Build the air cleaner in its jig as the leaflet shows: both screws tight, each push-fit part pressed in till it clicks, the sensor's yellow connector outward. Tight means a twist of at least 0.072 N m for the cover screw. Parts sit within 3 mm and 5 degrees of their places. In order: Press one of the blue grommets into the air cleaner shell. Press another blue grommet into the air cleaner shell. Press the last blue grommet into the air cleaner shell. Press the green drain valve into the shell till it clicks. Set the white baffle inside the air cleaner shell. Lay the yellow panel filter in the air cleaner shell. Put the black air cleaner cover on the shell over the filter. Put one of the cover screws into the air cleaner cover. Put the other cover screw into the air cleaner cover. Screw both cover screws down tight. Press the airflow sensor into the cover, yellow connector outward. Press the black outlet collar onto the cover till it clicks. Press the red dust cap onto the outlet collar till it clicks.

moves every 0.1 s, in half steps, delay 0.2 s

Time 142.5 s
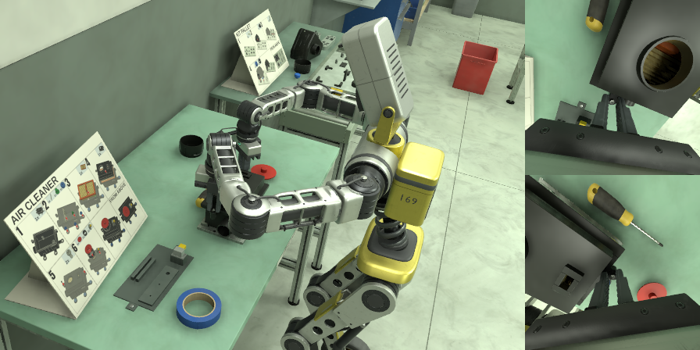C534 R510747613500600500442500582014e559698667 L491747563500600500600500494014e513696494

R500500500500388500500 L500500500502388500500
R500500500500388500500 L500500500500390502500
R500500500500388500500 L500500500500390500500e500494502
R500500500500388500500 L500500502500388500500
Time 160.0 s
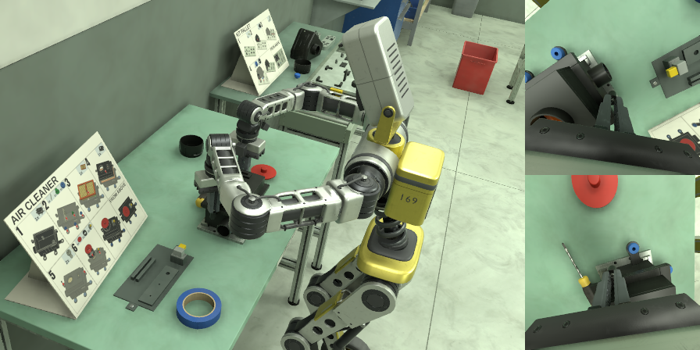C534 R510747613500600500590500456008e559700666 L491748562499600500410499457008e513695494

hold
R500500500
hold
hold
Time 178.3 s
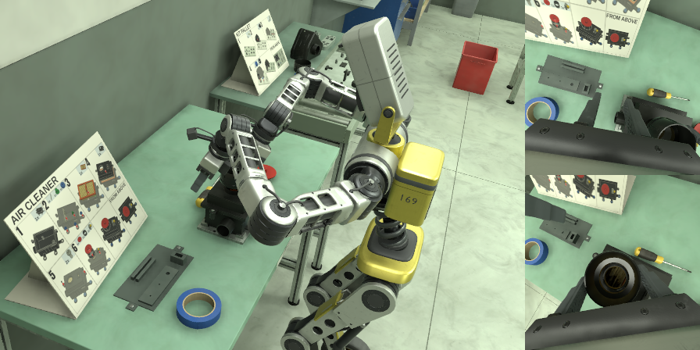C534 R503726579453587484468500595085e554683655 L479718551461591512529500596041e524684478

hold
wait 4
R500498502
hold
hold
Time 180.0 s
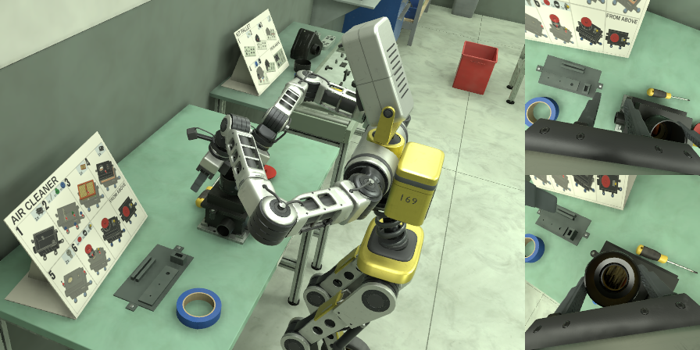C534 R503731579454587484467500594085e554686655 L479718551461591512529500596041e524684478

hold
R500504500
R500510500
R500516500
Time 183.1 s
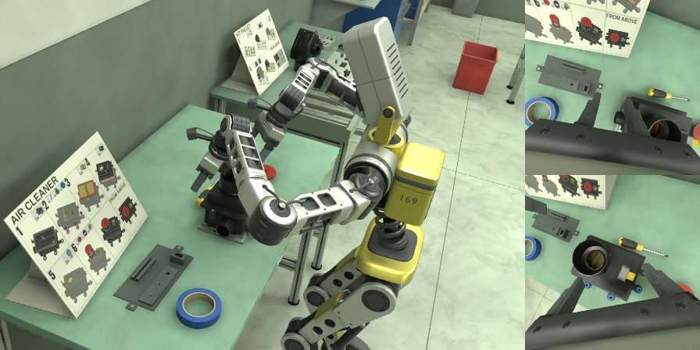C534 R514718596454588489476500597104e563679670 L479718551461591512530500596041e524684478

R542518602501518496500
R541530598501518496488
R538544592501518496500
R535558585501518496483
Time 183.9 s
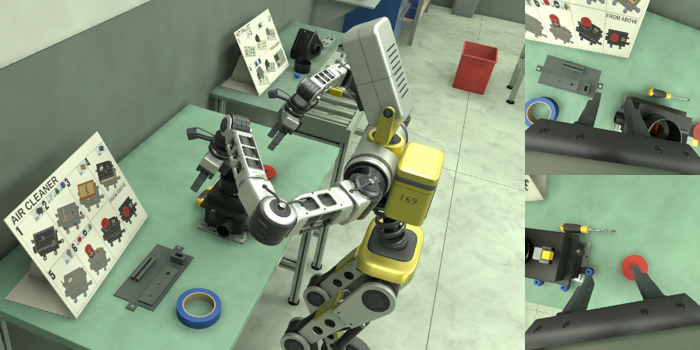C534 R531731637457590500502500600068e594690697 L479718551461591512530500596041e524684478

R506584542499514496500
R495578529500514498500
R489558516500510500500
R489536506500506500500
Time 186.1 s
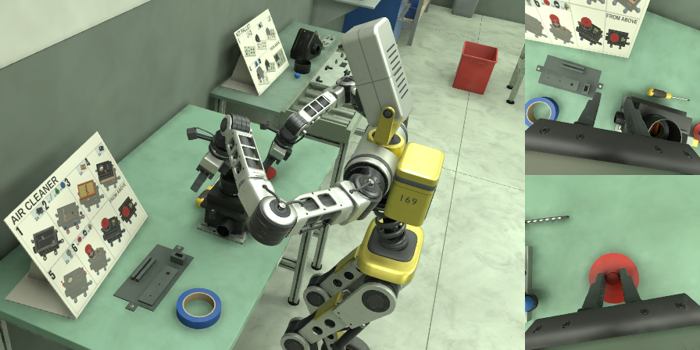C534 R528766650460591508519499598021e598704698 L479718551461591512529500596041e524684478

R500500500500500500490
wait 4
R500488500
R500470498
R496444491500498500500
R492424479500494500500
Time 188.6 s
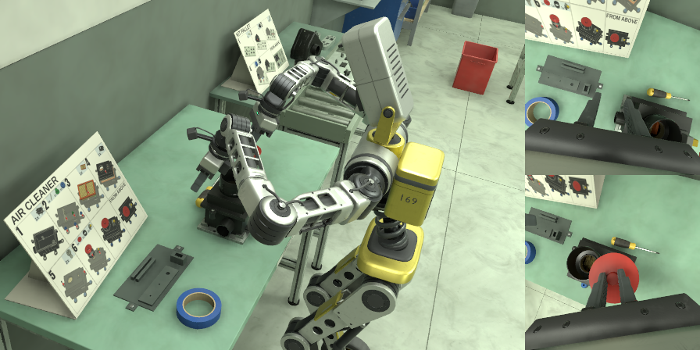C534 R509715595461592492478499598020e560677664 L479718551461591512529500596041e524684478

R483528456500490502500
R493528485500494500500
R498518500
R500506502
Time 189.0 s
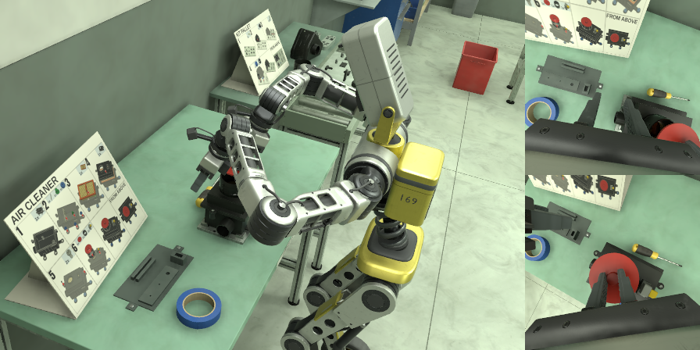C534 R503718579462592488469499595020e554679650 L479718551461591512529500596041e524684478

hold
hold
R500506500
R500514500498500502500
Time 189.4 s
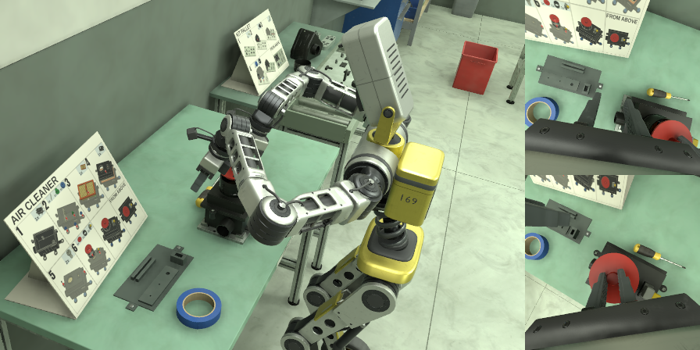C534 R503721579462592487468500595020e553680651 L479718551461591512529500596041e524684478

R500516500
R500514500500500500500
R500512500
R500508500
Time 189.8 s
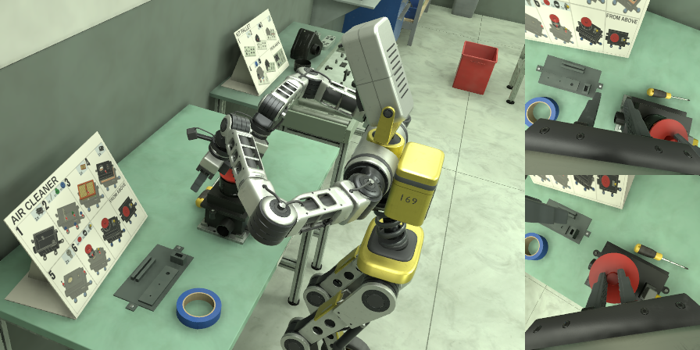C534 R503723579461591487467500595020e553681651 L479718551461591512529500596041e524684478

R500504500
hold
hold
hold
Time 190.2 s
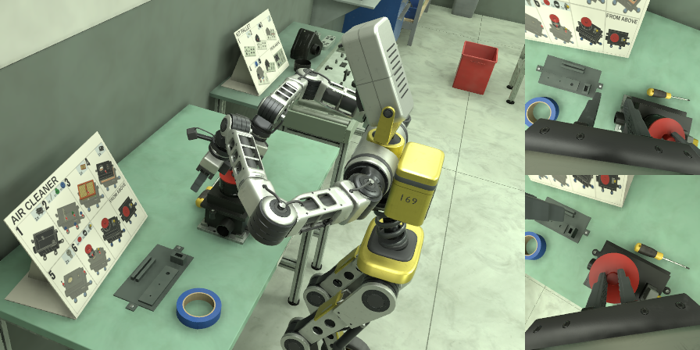C534 R503725579461591487468500595020e553682651 L479718551461591512529500596041e524684478

R500506500
R500514500
R500520500
R500524500
R502524500
R502522500
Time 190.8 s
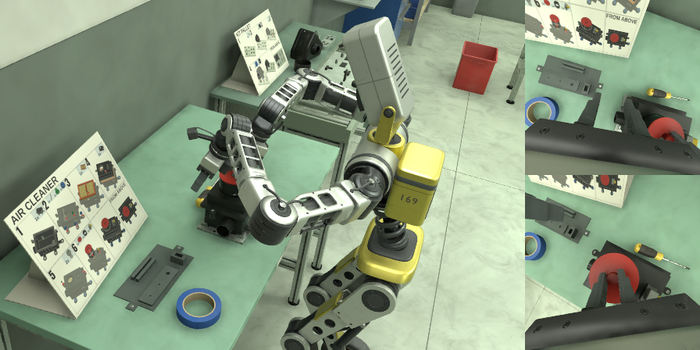C534 R503725579461591487468500595020e553683652 L480718551461591512530500596041e524684478

R502512500
R502504500
R502500500
hold
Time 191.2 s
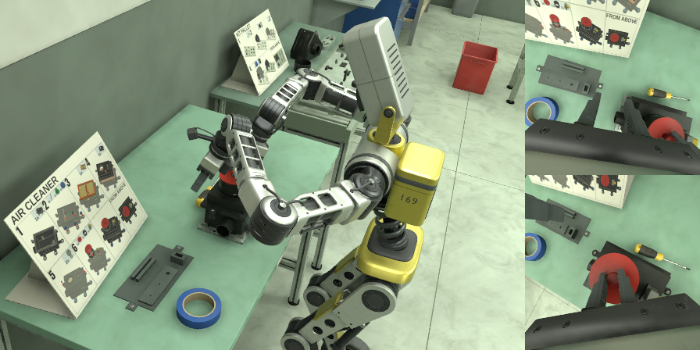C534 R503725579460591487468500595020e553683652 L479718551461591512529500596041e524684478

hold
hold
R502500500500500500516
hold
hold
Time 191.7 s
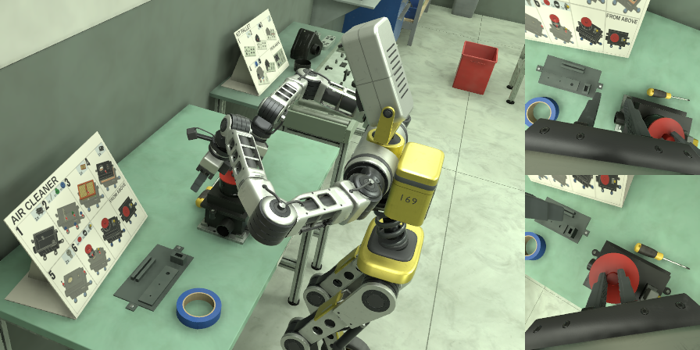C534 R503725579461591487468500595020e553683652 L479718551461591512529500596041e524684478

R498500500
hold
hold
R504490501
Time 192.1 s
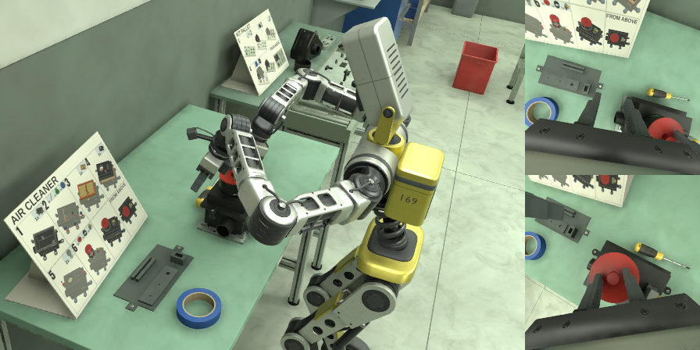C534 R503725579461591487468500595036e553683652 L479718551461591512529500596041e524684478

R509478506e507478507
R518472529500506500500e515476526
R525472554500512498503
R526482581500518498500
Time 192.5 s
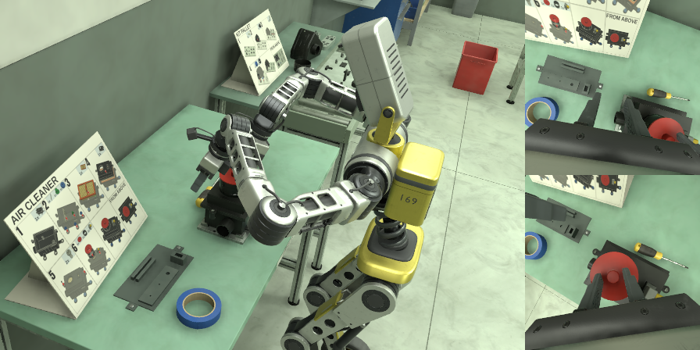C534 R504723579461591487468500595036e554680652 L479718551461591512530500596041e524684478

R525494597500522500500
R524500603500524500500
R524500603500524500500
R526500605502524500500
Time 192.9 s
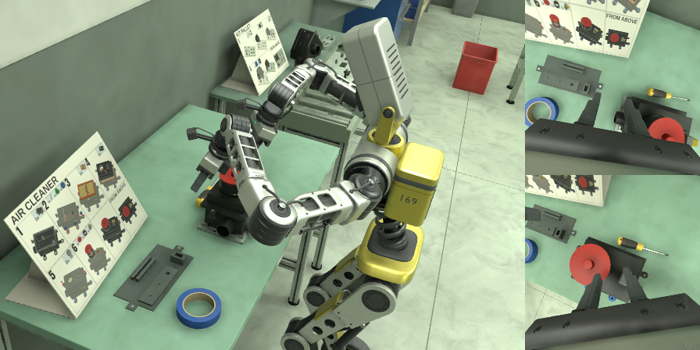C534 R509719595460591491480500598039e560678665 L479718551461591512530500596041e524684478

R526500605502526498503
R526498605500526498500
R526498605500524500500
R526500605502524500500
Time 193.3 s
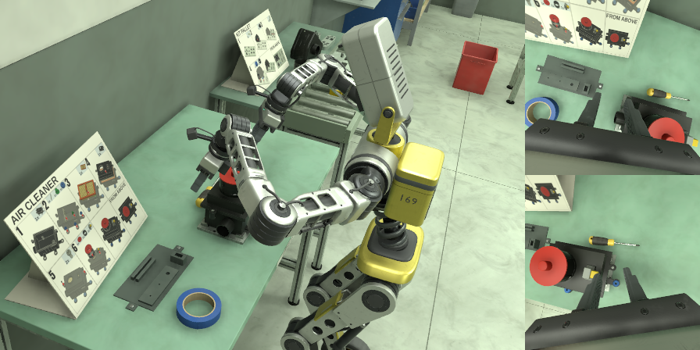C534 R515719618459591499498500600042e572680681 L479718551461591512530500596041e524684478

R524500603502524500500
R524498603500524498500e571508541
R526498605500524498503e572506535
R526500605500524500500e571508529
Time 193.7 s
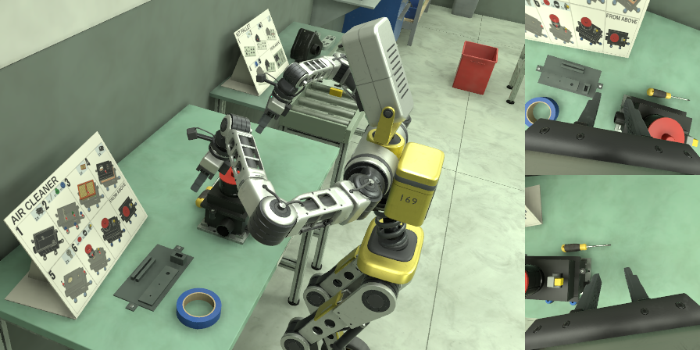C534 R521719641459591507517500599042e587682692 L479718551461591512530500596041e524684478

R526500603502524500500
R524500595502524500500
R522500583500520500500
R516500560500514500500
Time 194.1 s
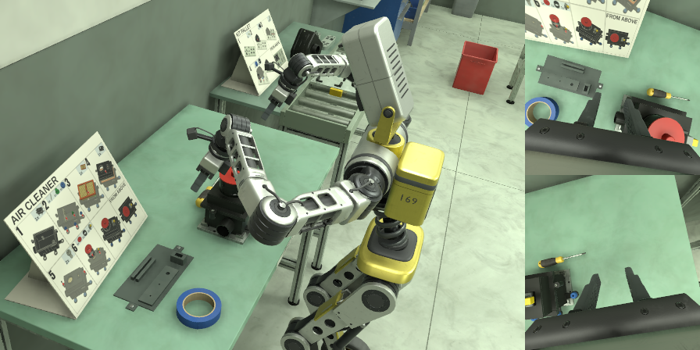C534 R527718663461591513534500594045e603685699 L479718551461591512530500596041e524684478

R509498537502508500500
R503500516502504500500
R501500504500502500500
hold
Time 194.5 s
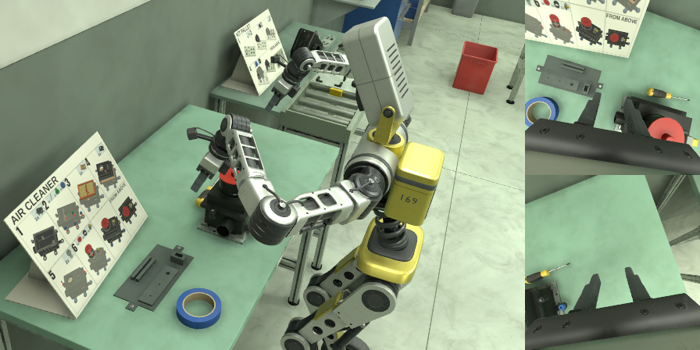C534 R530718677463591518544500590045e611687701 L479718551461591512530500596041e524684478

hold
hold
hold
hold
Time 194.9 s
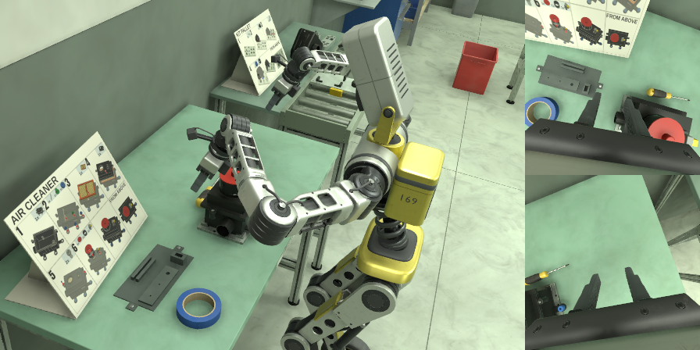C534 R530718678463591518545500589045e611687701 L479718551461591512529500596041e524684478

hold
hold
hold
hold
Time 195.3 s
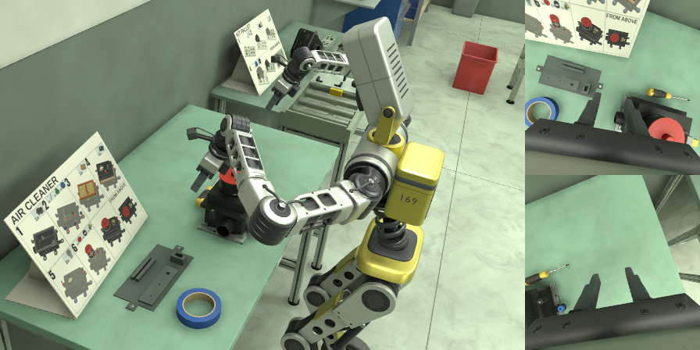C534 R530718677463591518545500589045e611687701 L479718551461591512529500596041e524684478

done
